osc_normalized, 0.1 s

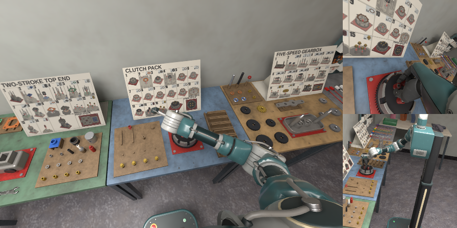R 505 -144 886, 1 0 -100, 69 -72 1, 7, tips 14 30 125, 16 60 126, 6 44 68, -10 41 60, -21 40 54. Base. Head -11 53. Camera 126 -18 1526, 59 -11 -80, -19 -98 0

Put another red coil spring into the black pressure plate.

[0.003, 0.015, 0.030, 0.000, 0.000, 0.000, 0.79, -0.001, -0.005, 0.006, -0.005, 0.008, 0.005, 0.000, 0.000, 0.000, 0.000, 0.000, 0.000, 0.000, 0.000, 0.000, 0.000, 0.000, 0.000, 0.000, 0.000]
